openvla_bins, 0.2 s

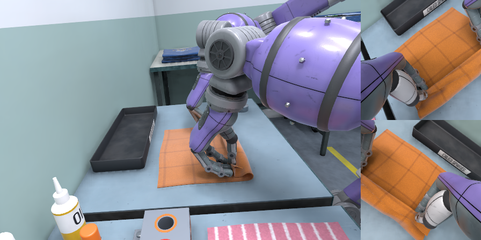R 91 13 612, 51 81 28, -86 50 10, 0, tips 12 36 123, 17 48 124, 4 47 124, -12 47 122. L 93 83 462, 52 75 41, 85 -40 -34, 0, tips 16 -40 123, 22 -52 125, 5 -50 124, -13 -47 122. Base. Camera 1096, -9 -91 -41

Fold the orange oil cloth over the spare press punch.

127 127 128 128 128 128 0 127 120 131 128 138 131 128 136 130 128 134 128 128 128 128 128 128 128 0 127 138 132 129 119 130 128 121 130 128 121 129 128 128 128
